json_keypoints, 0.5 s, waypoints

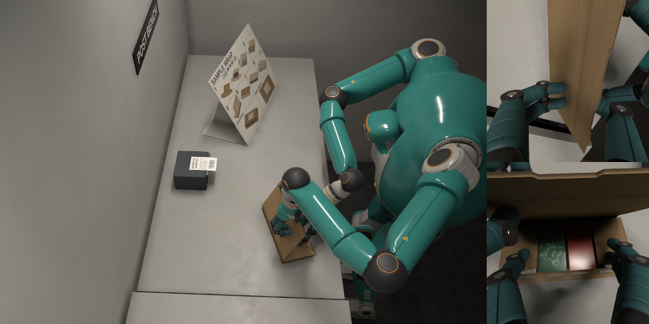R 374 239 42, 60 22 -77, 40 -92 5, 118, tips 0 -68 146, 12 67 147, -12 67 147. L 386 300 90, -3 -2 -100, -90 -43 4, 2, tips 0 9 131, 12 -10 131, -12 -9 129. Base. Camera 421 989 1141, 11 -66 -74, -99 -17 1
{"right": {"points": [302.0, 212.2, 134.1, 346.5, 301.8, 38.6, 401.5, 175.5, 45.3], "thumb": [0.0, -68.1, 145.8], "index": [11.5, 66.9, 146.6], "middle": [-11.5, 67.0, 146.8]}, "left": {"points": [389.7, 301.6, 210.0, 375.9, 295.0, 90.5, 395.5, 304.5, 89.7], "thumb": [0.0, 9.5, 130.8], "index": [11.5, -9.9, 131.5], "middle": [-11.5, -9.1, 128.9]}, "base": [0.0, 0.0, 0.000]}

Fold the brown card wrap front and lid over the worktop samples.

{"right": {"points": [299.2, 210.6, 130.3, 347.2, 300.6, 37.4, 401.5, 176.0, 44.5], "thumb": [0.0, -66.6, 146.3], "index": [11.5, 66.8, 146.7], "middle": [-11.5, 66.1, 147.1]}, "left": {"points": [374.9, 295.3, 206.5, 364.1, 290.6, 86.7, 382.2, 299.1, 86.4], "thumb": [0.0, 5.7, 128.2], "index": [11.5, -6.4, 129.8], "middle": [-11.5, -9.2, 128.2]}, "base": [0.0, 0.2, 0.000]}
